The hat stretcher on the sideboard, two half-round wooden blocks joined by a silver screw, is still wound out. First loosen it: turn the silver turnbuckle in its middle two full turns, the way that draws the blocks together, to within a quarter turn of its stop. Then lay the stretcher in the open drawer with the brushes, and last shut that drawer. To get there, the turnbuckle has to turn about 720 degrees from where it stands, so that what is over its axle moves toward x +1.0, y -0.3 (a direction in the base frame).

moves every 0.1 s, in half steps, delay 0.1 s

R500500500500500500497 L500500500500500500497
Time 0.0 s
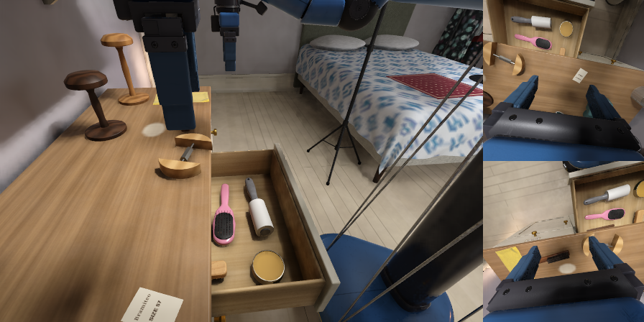C538 R491545424500600500511500401094e566507408 L483528313500600500511500401094e558492301

R501500498496500502500 L500502504502496501500
R502500497490500508494 L499508513506488501493
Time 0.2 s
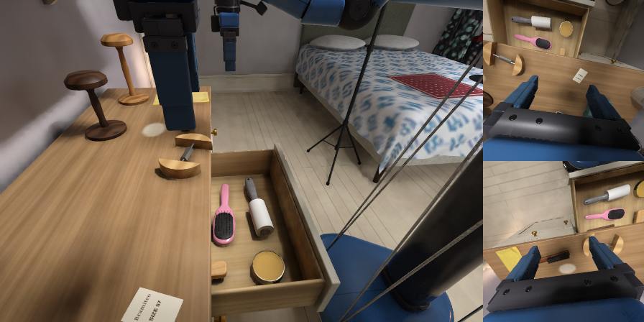C538 R491545424499600499511499401094e567507408 L483528313500600500512500401094e559492301

R506500494482500515504 L498518529511478502500
R509500489476500520490 L497530547512470503490
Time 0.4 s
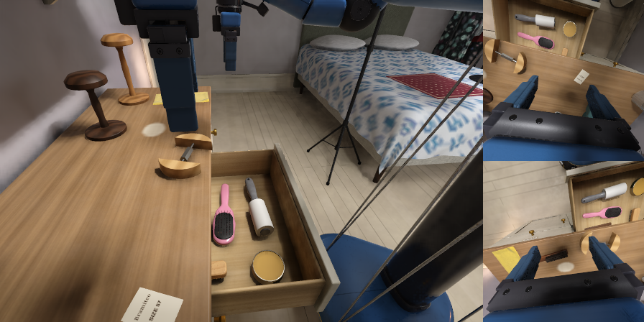C538 R491546424494600492511493401088e569509409 L482530316499600504520504402087e559493301

R510500487471500524500 L495538558514468504500
R510500487471500524497 L495538558514466504496
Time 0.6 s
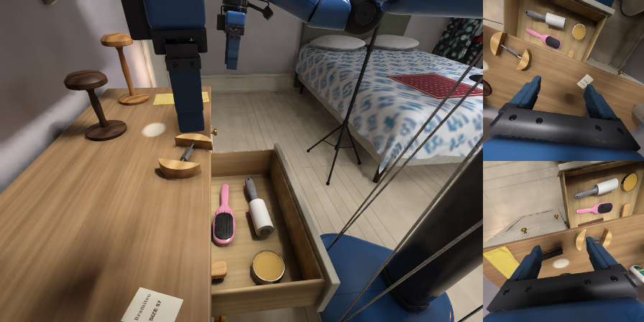C538 R492546422485597482512484402084e574511410 L482534322497600509532510406084e560494303

R509500489471500524500 L495538558515466502500
R509500489469500523497 L493540557517466503497
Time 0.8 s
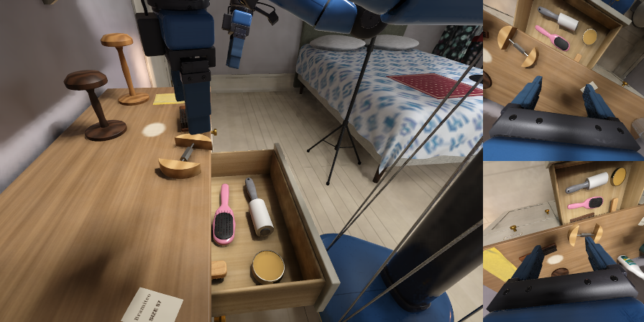C538 R493546421476593471514474404081e579513410 L481539329495599514544515411080e561494304

R510500487469500523500 L492540556516466505500
R510498487471500524497 L492538556516466505497
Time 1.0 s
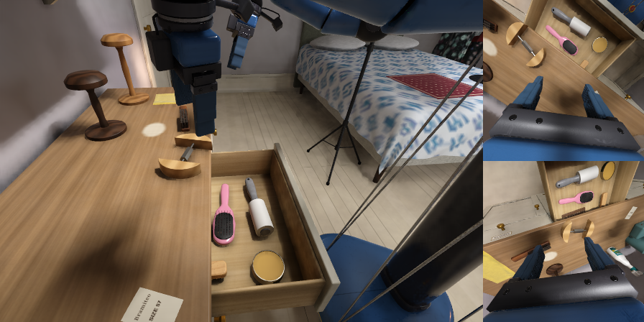C538 R494546420469586461517464408078e583514410 L480543335491598519555521419077e563495305

R512498488471500524500 L493538557516466505500
R512498491471500524497 L493538557516466505496
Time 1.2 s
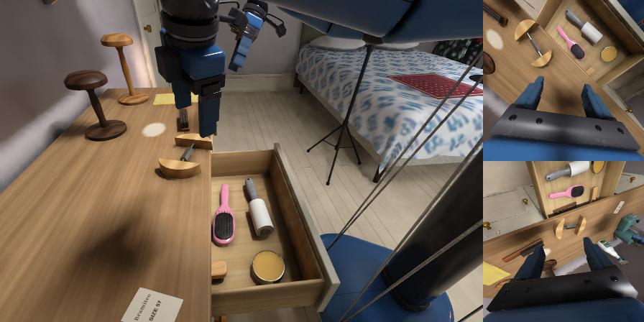C538 R495545418461578451521456413075e588515410 L479547341487596523565526428074e564496307

R511496490471500524500 L493536557516466505500
R511496490472500523496 L492536556517466503497
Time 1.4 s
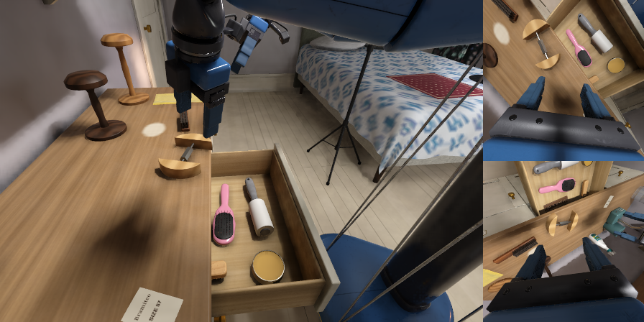C538 R497545417454568443525449418072e591516410 L478552348482595526573531439070e565497308

R512496491470500522500 L492538556517466503500
R511496490469500523497 L490538555514464504496
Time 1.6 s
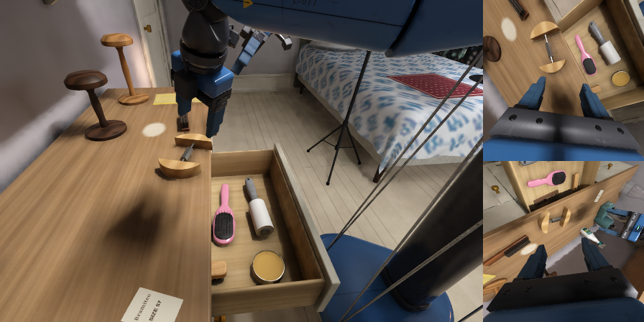C538 R498544416449557436530442424068e594517409 L477556354478593530580535452067e566497310

R511496490471500524500 L492536551514466504500
R511494493471500524497 L493530545516466505497
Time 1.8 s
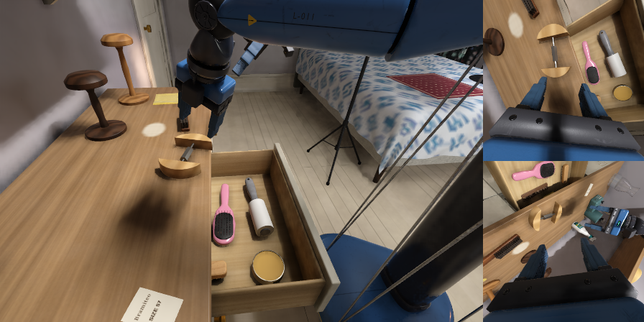C538 R499544415444545430535437431065e596517409 L476560360473591531585538465063e566497313

R510494495476500520500 L494520534514470504500
R505494496482500515500 L496514521510478504500
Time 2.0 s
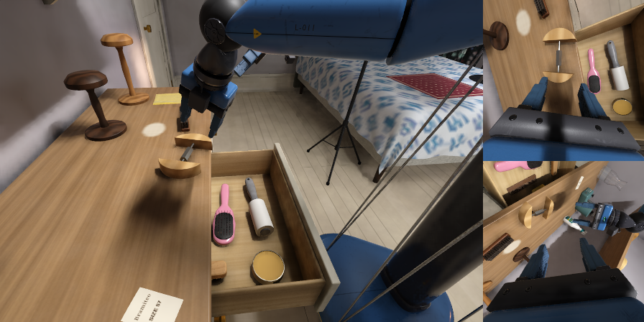C538 R500544415441533426541433438062e598518408 L476563364468589532589541477060e567497314

R502496497488500509500 L498506511505486503500
R501498498495500504500
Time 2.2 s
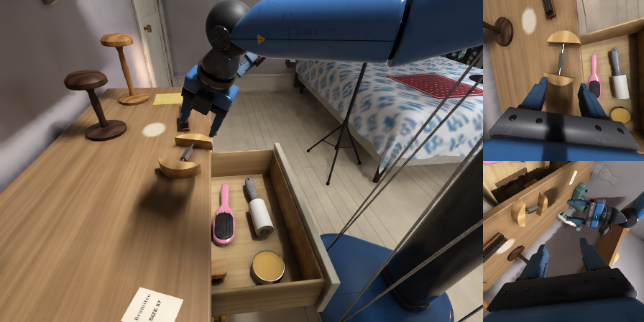C538 R500543414440527425543432441062e598518409 L475564365465588532589542483060e568497315

hold
hold
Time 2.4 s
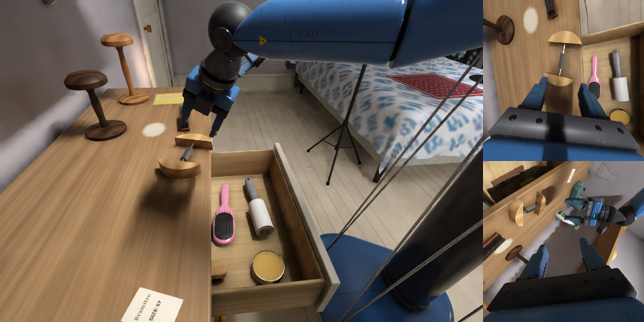C538 R501543414440526425543432441062e598518408 L475564365464588532589542484060e568498315

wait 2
R500498500
Re500510500 L500498500e501510498
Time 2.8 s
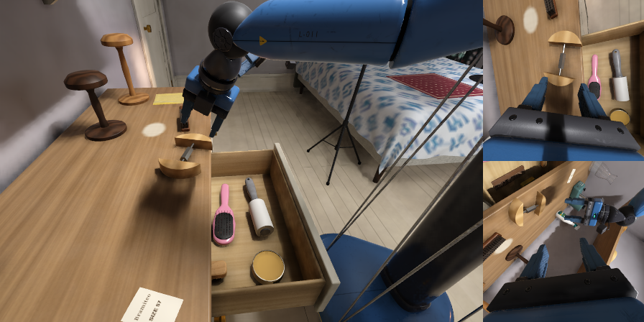C538 R500543414440527425543432441062e598518408 L475564365464588532589542484060e568498315

Re501516498 Le501518498
Re501520498 Le504522498
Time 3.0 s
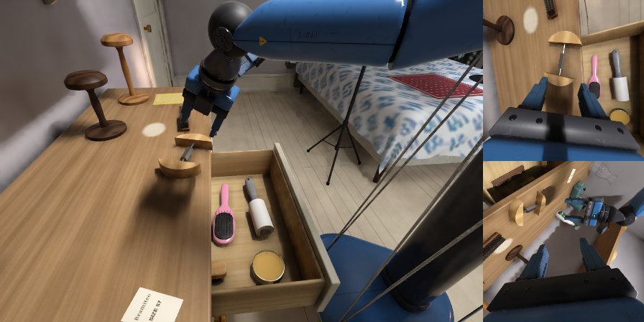C538 R500543414440527425543432441062e598519408 L475564365464588532589542484060e569500314

Re501520498 Le503522499
Re501524498 Le503526499
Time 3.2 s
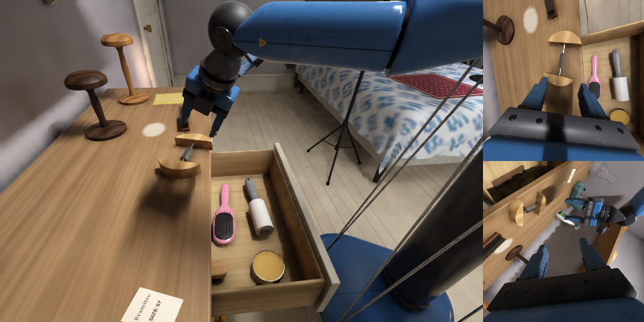C538 R500543414440527425543432441062e598522408 L475564365464588532589542484060e569502314

Re501528498 Le501530498
Re500532500 Le501534498
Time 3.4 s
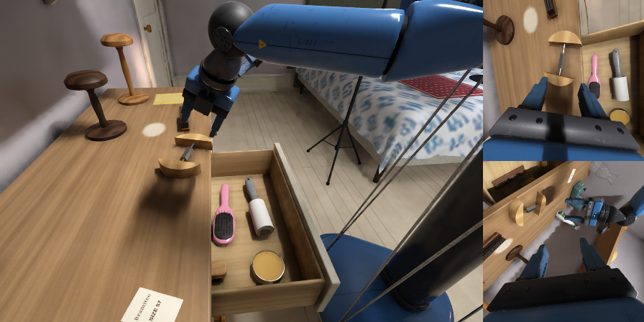C538 R500543414440527425543432441062e598525408 L475564365464588532589542484060e569505314

Re500534500 Le501534498
Re500536500 L500498500e500536500
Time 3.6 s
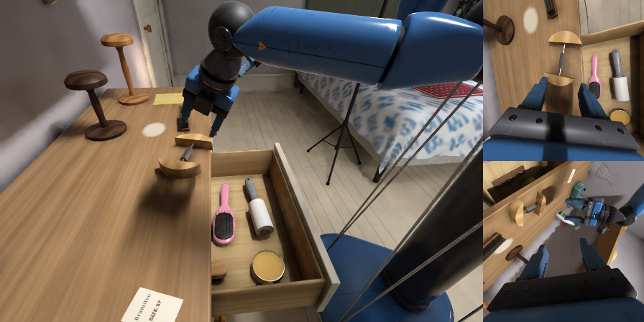C538 R501543414440527425543432441062e598528408 L475564365464588532589542484060e570509314

R500498500e499538502 Le500538500
Re496540502 Le498540499
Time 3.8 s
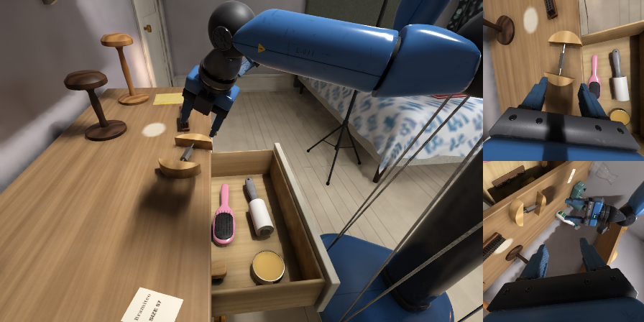C538 R500543414440527425543432441062e598533408 L475564365464588532589542484060e570514314

Re496540502 Le497538501
Re495540504 Le497538501
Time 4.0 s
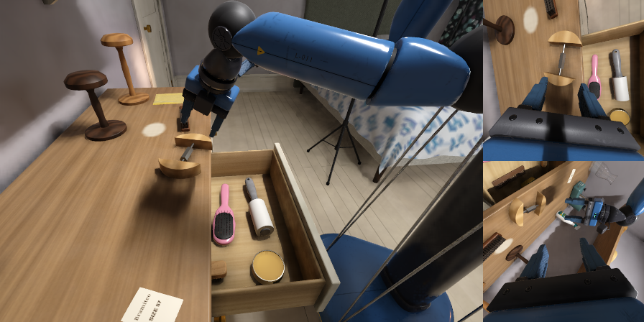C538 R500543414440527425543432441062e598537408 L475564365464588532589542484060e569518314

Re495540504 Le495538501
Re494540506 Le495536501
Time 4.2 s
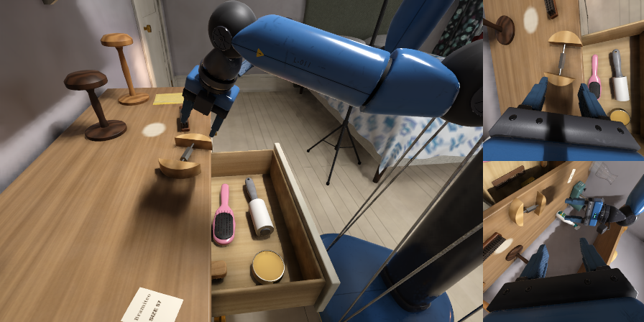C538 R500543414440527425543432441062e597542409 L475564365464588532589542484060e569522314

Re494538506 Le495536501
Re492538505 Le493534503
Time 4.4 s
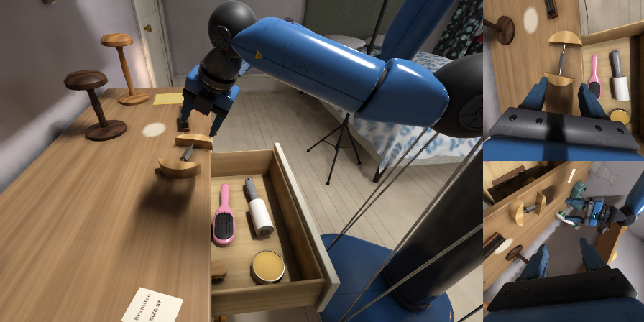C538 R500543414440527425543432441062e596546409 L475563365464588532589542484060e568526315

Re491538506 Le493534503
Re490538508 Le492534502
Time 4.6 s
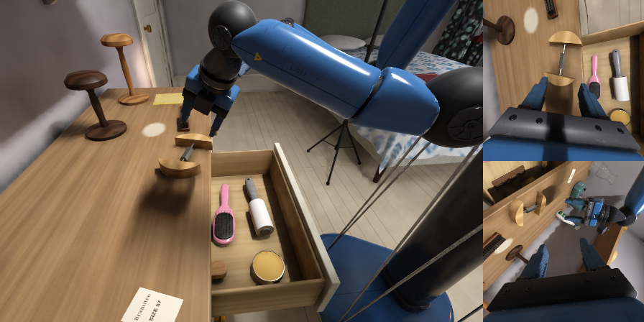C538 R500543414440527425543432441062e596550410 L475564365464588532589542484060e568530315

Re490538508 Le491532504
Re490538508 Le491532504
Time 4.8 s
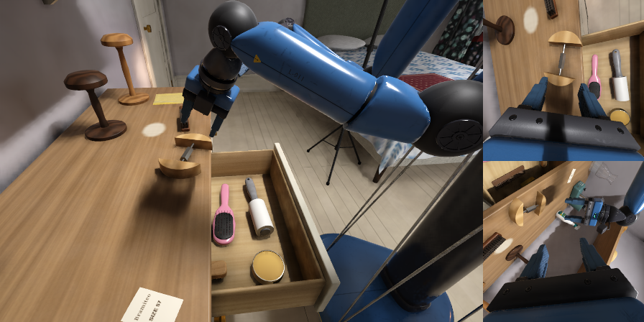C538 R500543414440527425543432441062e594554411 L475564365464588532589542484060e567534315

Re489538510 Le491532504
Re488538509 Le491532504
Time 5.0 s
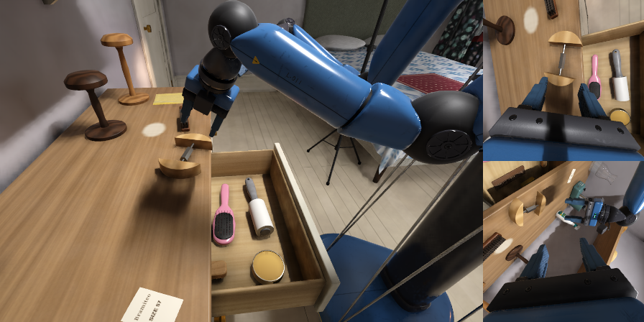C538 R500543414440527425543432441062e593559412 L475564365464588532589542484060e566537316

Re487536511 L500500500e491530504
Re490528508 Le491524504
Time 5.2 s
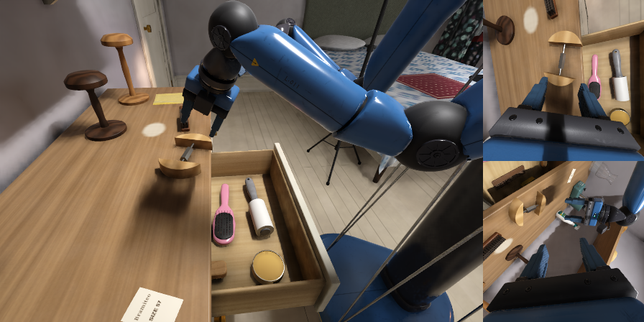C538 R500543414440527425543432441062e592563413 L475564365464588532589542484060e565541316

Re491522506 L500500500e493518503
R500500500e494518506 Le495516501
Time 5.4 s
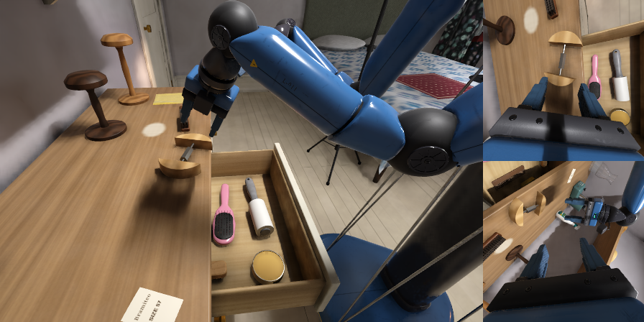C538 R500543414440527425543432441062e591565414 L475564365464588532589542484060e564543317

Re495516504 Le495514501
L500500500
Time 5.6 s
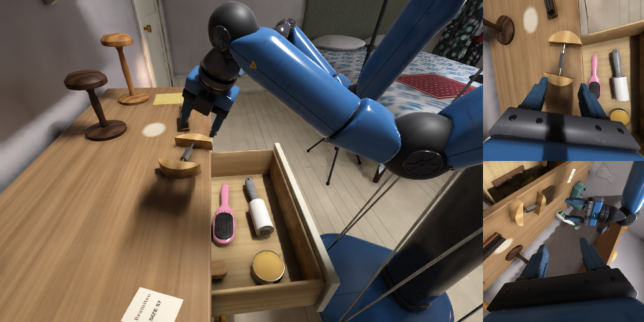C538 R500543414440527425543432441062e590567415 L475564365464588532589542484060e563544317

R501502498e499508502 Le497506501
Re499508502
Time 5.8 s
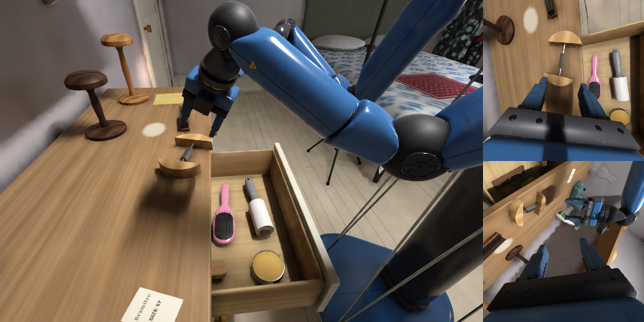C538 R500543414440527425543432441062e590568415 L475564365464588532589542484060e563545317

R500500500
hold
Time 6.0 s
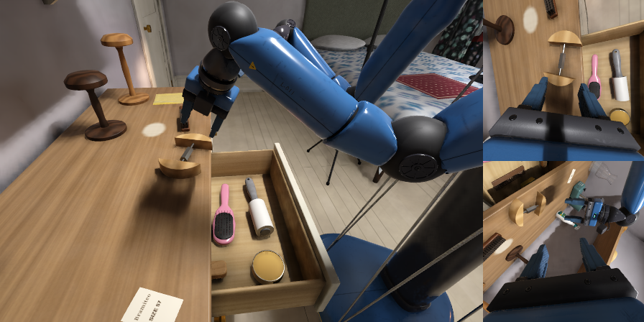C538 R500543414440527425543432441062e589568415 L475564365464588532589542484060e563545317

hold
R502500501486506484500 L496512507502500501486
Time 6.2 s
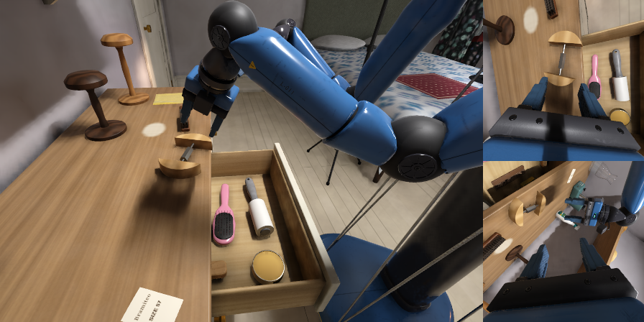C538 R500543414440527425543432441062e589568415 L475564365464588532589542484060e563545317

R500500500471514463500 L489528514502500504472
R500500500454520444500 L481552528501500505500
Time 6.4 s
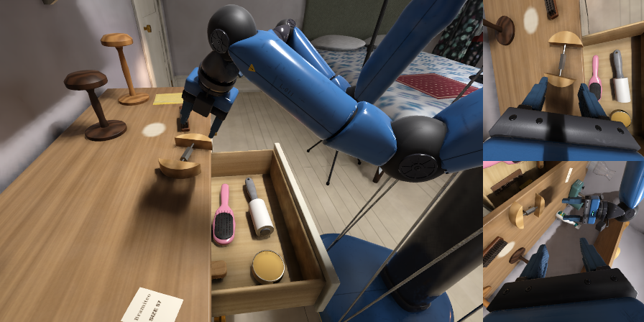C538 R500543414439527425530421447062e589568415 L474567367463587533589544484055e563546317

R500500500442524430500 L472572539501500505500
R500502500436528424500 L471572541502500508500
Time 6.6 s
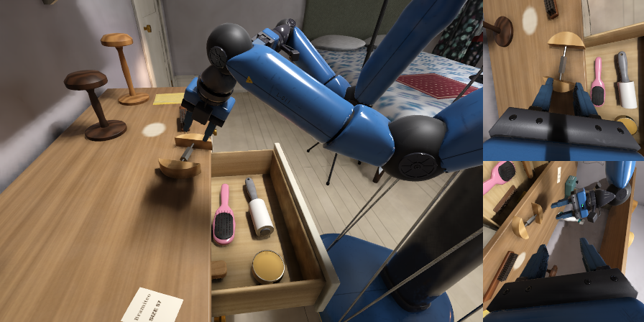C538 R500543414440527425495405470062e589568415 L470577372461586534588546484032e563545319

R500500500438528425500 L475562534502500508500
R501498498450522439500 L483544525501500505500
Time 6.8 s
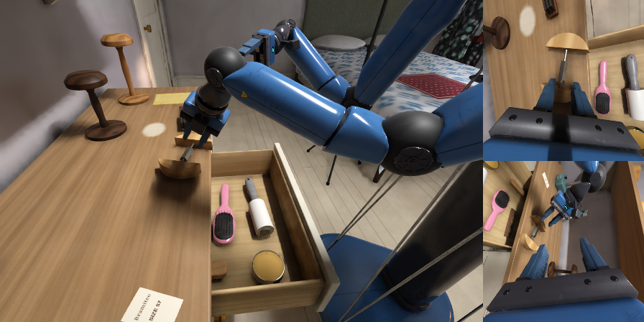C538 R500543414439527425472405489062e590568415 L468582375459585534586548484032e563544320

R501498498465514458500 L489524514501500505500
R501500498481508477500 L494510506
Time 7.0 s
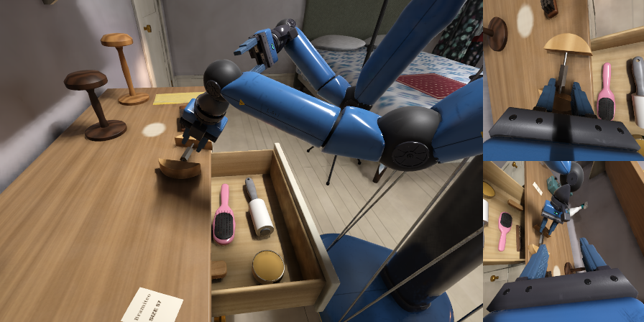C538 R500543414439527425456410504062e589568415 L466585377458584534586549484032e562543321

hold
hold
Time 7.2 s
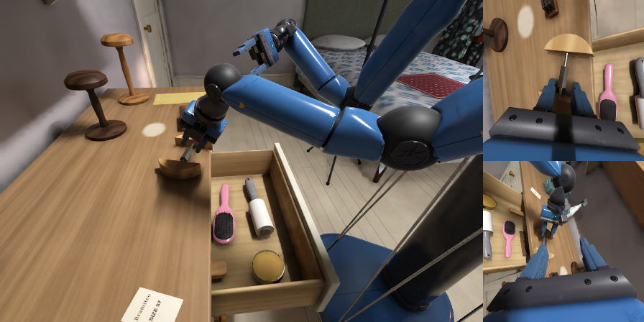C538 R500543414439527425453412506062e590568415 L466585377457584534585550485032e562543321

hold
R502500501488504488500 L496510502500500500496
R502500501477510472500 L491520506
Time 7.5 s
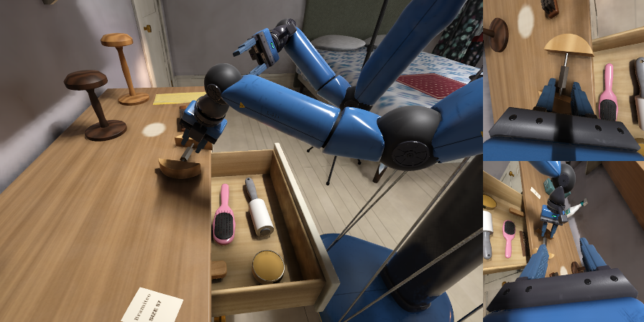C538 R500543414439527425452413508062e590568415 L466585377457584534585550485032e562543321

R500500500467514459500 L483530513
R500500500459518449500 L479538515
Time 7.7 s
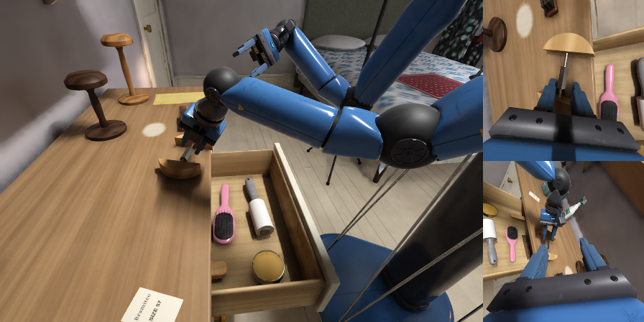C538 R501543414439527425442421519062e590568415 L465588378457584534585550485028e560541322

R500500500454520444500 L482536515
R500500500454520444500 L485530512
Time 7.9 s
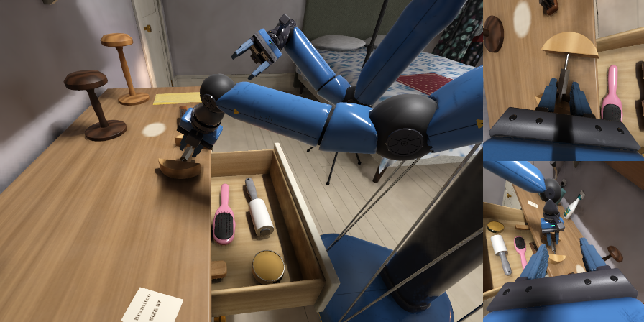C538 R500543414439527425429439536062e590568415 L462593380458584534585550484028e558537324

R500498500463516454500 L490520508
R500498500475512468500 L495512504
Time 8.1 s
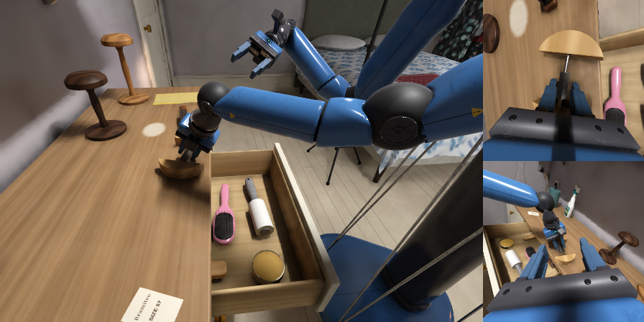C538 R500543414440527425422462549062e589568415 L461596381458584534585550484028e556534325

R501498498486506484500
hold
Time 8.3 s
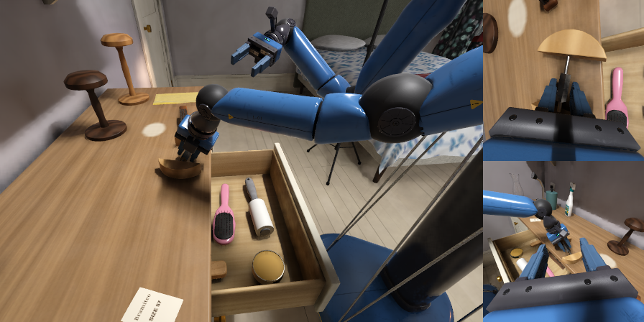C538 R501543414439527425421474555062e589568415 L461596381457584534585550485028e555533325

hold
L497506501500500500482
